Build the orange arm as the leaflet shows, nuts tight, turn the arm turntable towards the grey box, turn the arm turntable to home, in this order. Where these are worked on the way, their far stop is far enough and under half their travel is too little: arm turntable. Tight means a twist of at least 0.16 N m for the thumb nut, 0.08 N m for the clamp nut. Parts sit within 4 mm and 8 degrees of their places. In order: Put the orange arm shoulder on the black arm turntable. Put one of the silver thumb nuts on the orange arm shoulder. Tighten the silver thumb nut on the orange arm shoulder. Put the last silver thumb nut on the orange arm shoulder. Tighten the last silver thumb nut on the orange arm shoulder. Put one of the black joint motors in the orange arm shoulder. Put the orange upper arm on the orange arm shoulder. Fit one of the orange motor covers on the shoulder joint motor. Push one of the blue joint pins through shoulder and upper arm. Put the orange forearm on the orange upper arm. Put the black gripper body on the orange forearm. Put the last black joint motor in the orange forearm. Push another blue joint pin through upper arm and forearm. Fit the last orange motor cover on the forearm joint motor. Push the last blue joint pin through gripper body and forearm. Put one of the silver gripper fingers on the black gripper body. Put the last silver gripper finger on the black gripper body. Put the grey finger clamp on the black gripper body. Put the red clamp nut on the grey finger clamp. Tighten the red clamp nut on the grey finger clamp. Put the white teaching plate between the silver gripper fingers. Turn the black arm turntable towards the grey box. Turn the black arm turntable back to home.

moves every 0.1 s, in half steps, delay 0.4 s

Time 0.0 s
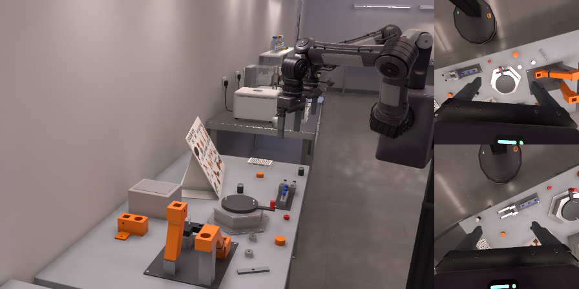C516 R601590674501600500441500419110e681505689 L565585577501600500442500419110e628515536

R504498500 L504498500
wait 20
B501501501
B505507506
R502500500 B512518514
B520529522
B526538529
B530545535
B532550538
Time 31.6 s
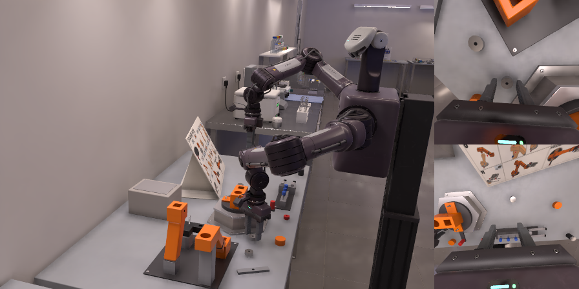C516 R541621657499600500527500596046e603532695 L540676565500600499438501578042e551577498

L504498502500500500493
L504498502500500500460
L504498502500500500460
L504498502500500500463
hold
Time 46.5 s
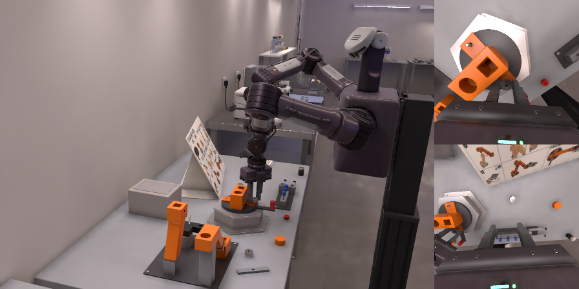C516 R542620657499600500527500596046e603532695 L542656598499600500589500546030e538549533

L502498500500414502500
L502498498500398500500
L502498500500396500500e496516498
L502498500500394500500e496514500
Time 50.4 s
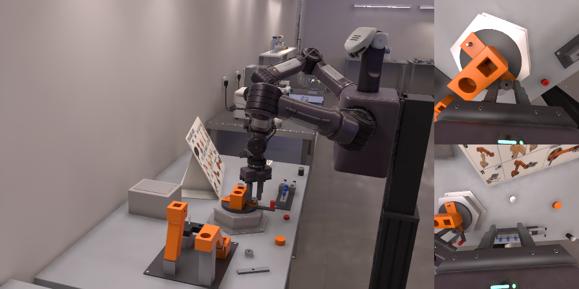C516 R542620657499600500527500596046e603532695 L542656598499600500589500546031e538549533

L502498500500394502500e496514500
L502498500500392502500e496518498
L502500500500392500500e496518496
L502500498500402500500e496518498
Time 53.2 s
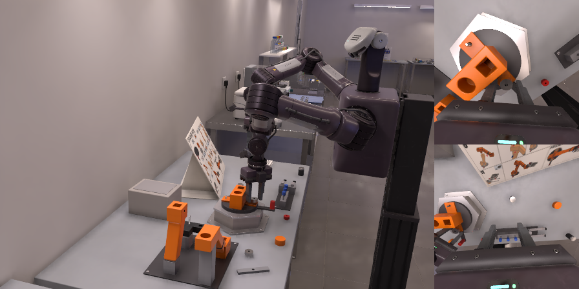C516 R542620657499600500527500596046e603532695 L542656598499600500589501546039e538549533

L502498498500454500500
L502500500500414500500
L502500498500396500500e496518496
L502500498500394500500e496516496
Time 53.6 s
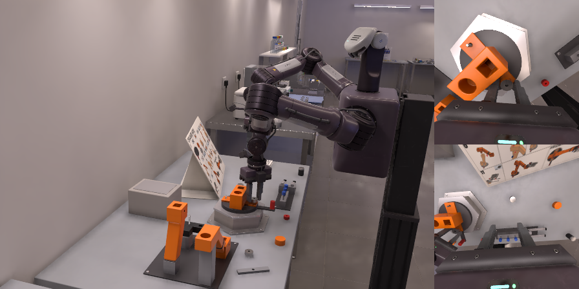C516 R541621657499600500527500596046e603532695 L542656598499600500588501547031e538549533

L502498500500394500500e496520496
L502498500500392502500e496520496
L502500498500392502500e496518498
L502500500500402500500
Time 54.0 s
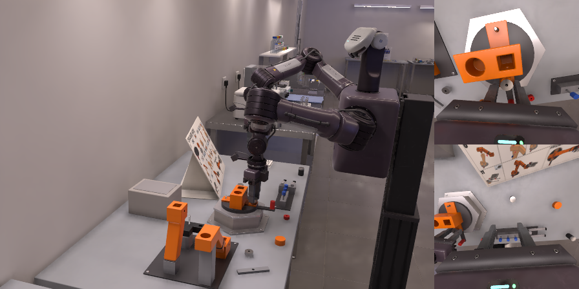C516 R541621657499600500527500596046e603532695 L542656598499600500542500591031e538552532

L502498500500440500500
L502500500500480500500
L502498500
L502498500500500500491
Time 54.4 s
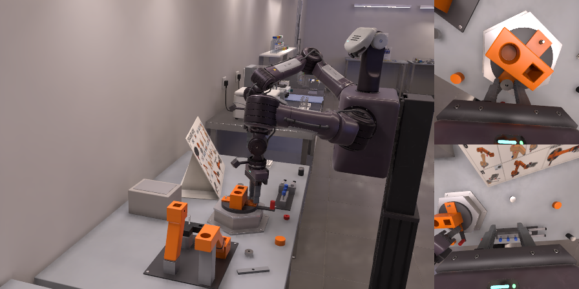C516 R541620657499600500527500596046e604532695 L542656598499600499462500593031e537556531

hold
hold
hold
hold
hold
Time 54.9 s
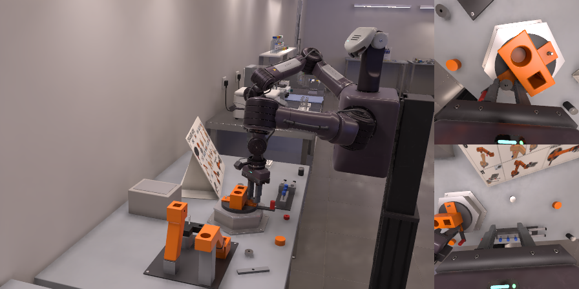C516 R542621657499600500527500596046e603532695 L542656598500600499446500584031e537557530

L502498500500508500500
L502498500500546500500
L502498500500586500500
L502498500500604500500e503480508
L502500500500606500500e503476510
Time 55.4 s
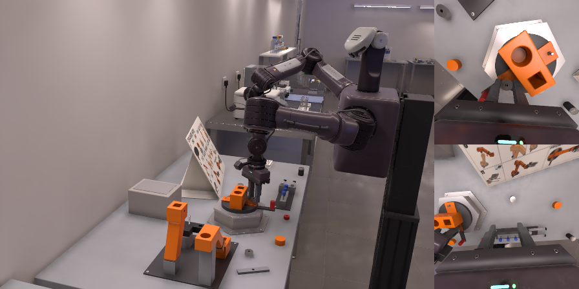C516 R542620657499600500527500596046e603532695 L542656598500600499446501584026e537557530

L502500500500606500500e501480508
L502500500500608500500e501482508
L502500498500608500500e503482508
L502498498500600500514
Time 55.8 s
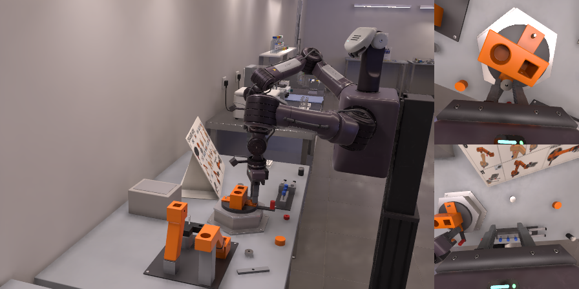C516 R542621657499600500527500596046e603532695 L542656598500600499499501600025e537555531

L502498498500560500506
L502498498500520500500
hold
hold
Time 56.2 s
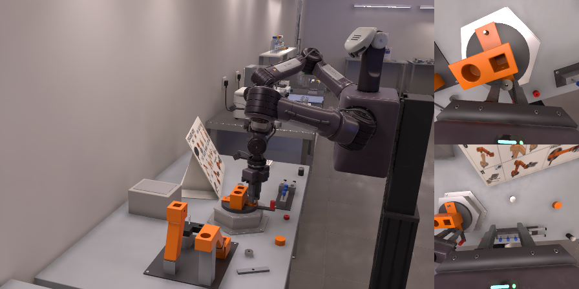C516 R542621657499600500527500596046e603532695 L542656598499600500573500568025e538550533

hold
hold
hold
L502500500
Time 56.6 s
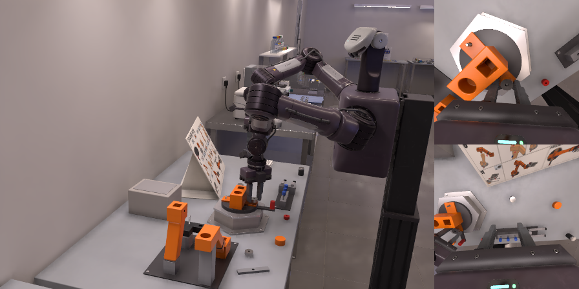C516 R541620657499600500527500596046e603532695 L542656598499600500589500546031e538549533

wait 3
L502498500500454500500
L502498500500408500500
L502500498500394502500e496518496
L502500498500392502500e496516498
L502498500500394500500e496518496
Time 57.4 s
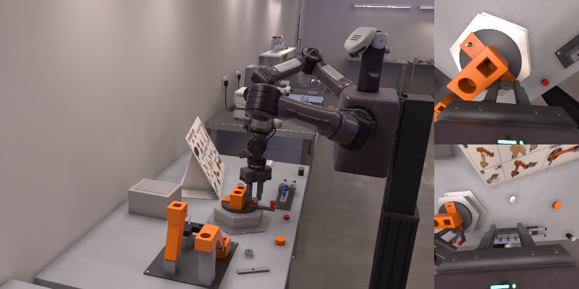C516 R541620657499600500527500596046e603532695 L542656598500600500589500546031e538549533

L502498500500394500500e496518496
L502498500500392500500e496520496
L502500500500400500500e496518498
L502500500500440500500
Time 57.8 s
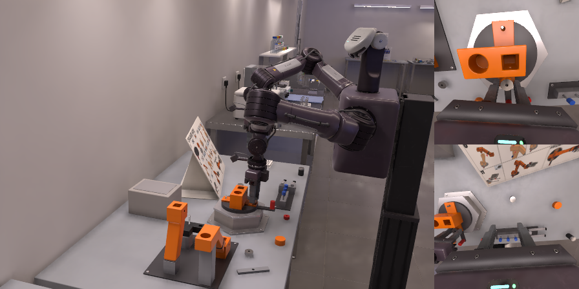C516 R541620657499600500527500596046e604532695 L542656598499600500532501595031e537553532

L502500500500480500500
L502498500
L502498500500500502491
hold
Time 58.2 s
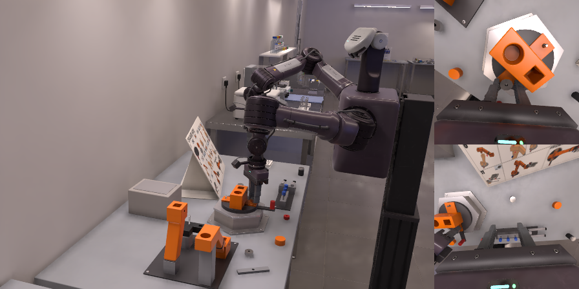C516 R541620657499600500527500596046e604532695 L542656598500600499454500589031e537557530

hold
hold
hold
hold
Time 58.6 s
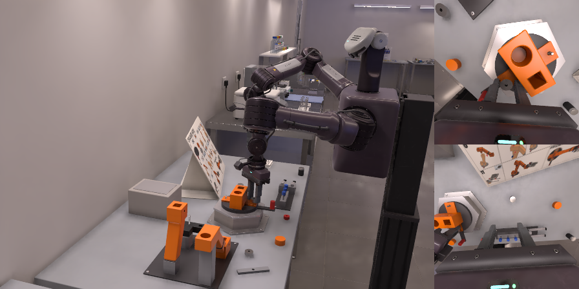C516 R541621657499600500527500596046e603532695 L542656598499600499446500584031e537558530

L502498500500508500500
L502498500500546500496
L502498500500588500500
L502498500500604500500e501480508
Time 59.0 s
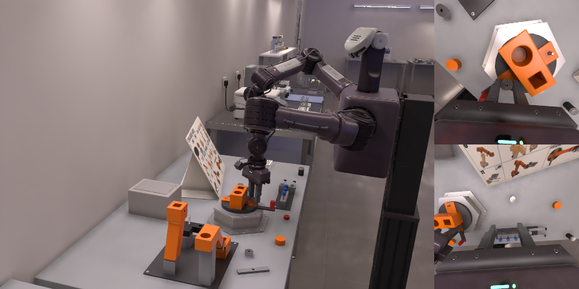C516 R542620657499600500527500596046e603532695 L542656598499600499446500584026e537558530

L502498500500606500500e503478510
L502498500500608500500e503480510
L502498500500606500500e503482510
L502498500500606500500e503482510
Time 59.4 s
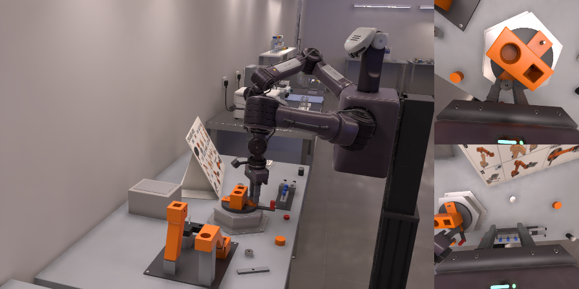C516 R541620657499600500527500596046e603532695 L542656598499600499479500598025e537556531

L502498500500600500514e503484510
L502498500500562500506
hold
hold
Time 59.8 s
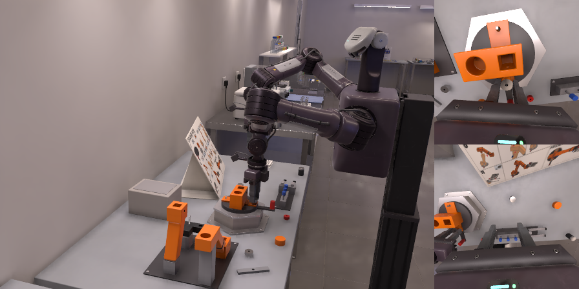C516 R541620657499600500527500596046e603532695 L542656598499600500557500582025e538551532

hold
hold
L502500498500492500500
L502500498500454500500
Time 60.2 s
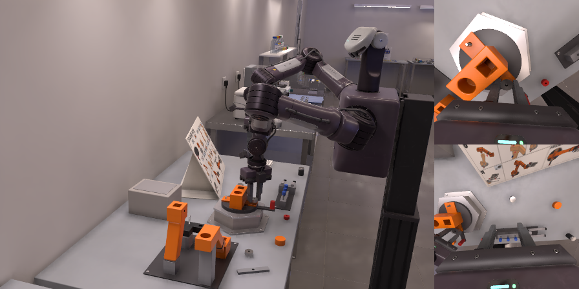C516 R541620657499600500527500596046e603532695 L542656598499600500589500546025e538549533

L502498500500414500500
L502498500500396500500
L500500500500394502500e496516500
L502500498500394500500e498514500
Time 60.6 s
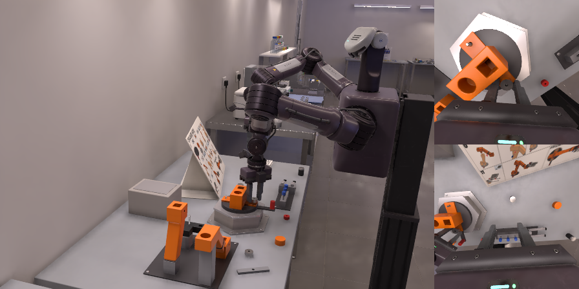C516 R542621657499600500527500596046e603532695 L542656598500600500587500548031e538549533

L502498500500394500500e496518498
L502498500500394500500e496520498
L502500498500400500500e498518498
L502500498500438500500
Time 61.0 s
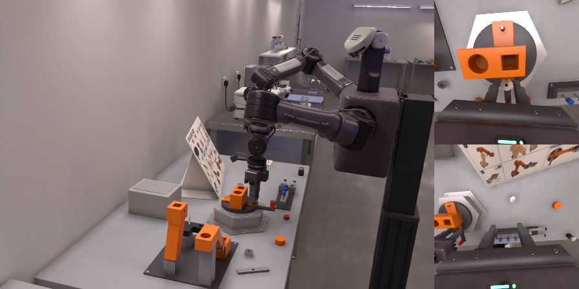C516 R541620657499600500527500596046e603532695 L542656598499600500532500595031e537553531

L502498500500480500500
hold
L502498500500500500491
hold
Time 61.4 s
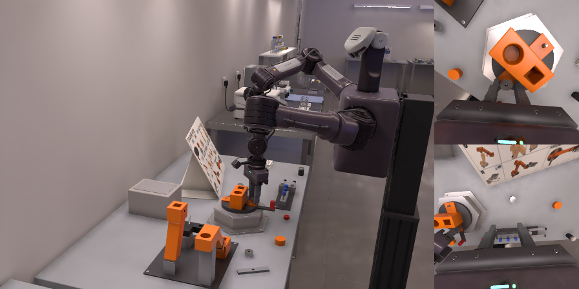C516 R542621657499600500527500596046e603532695 L542656598499600500454500589031e537557530

hold
hold
L502500500500508502500
L502500500500546502500
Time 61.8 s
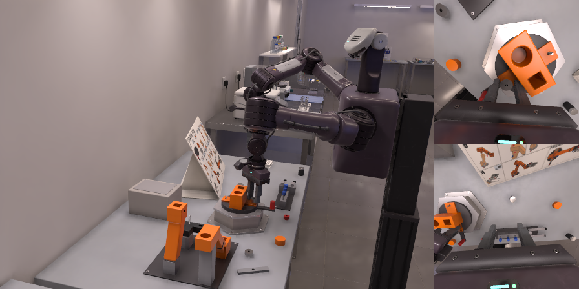C516 R542620657499600500527500596046e604532695 L542656598500600500446500584031e537558530

L502500500500588500496
L502500500500604500500e501482510
L502500500500606500500e501478512
L502500500498608500500e501480510
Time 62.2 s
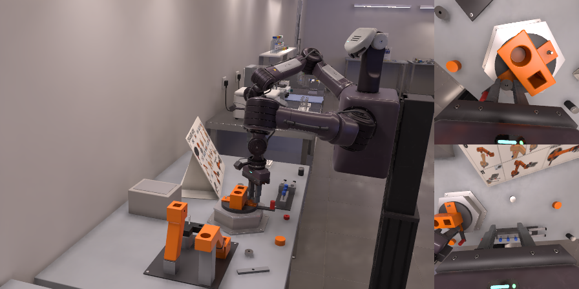C516 R542620657499600500527500596046e604532695 L542656598499600500453500588026e537558530

L502500500498608500500e503484510
L502500498500606500500e503482510
L502500498500598500515
L502500498500562500506
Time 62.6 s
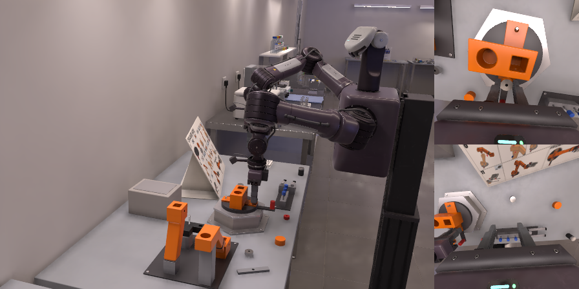C516 R542620657499600500527500596046e603531695 L542656598499600500529500596025e537554531

hold
hold
hold
L500498500
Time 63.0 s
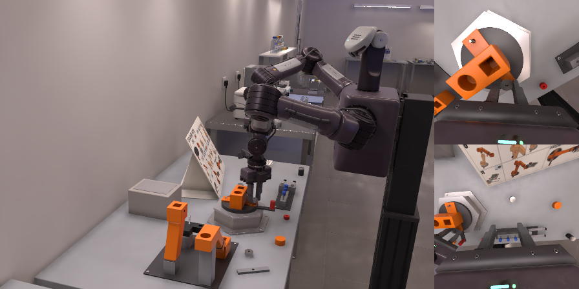C516 R542620657499600500527500596046e603531695 L542656598499600500587500549025e538550533

hold
hold
hold
hold
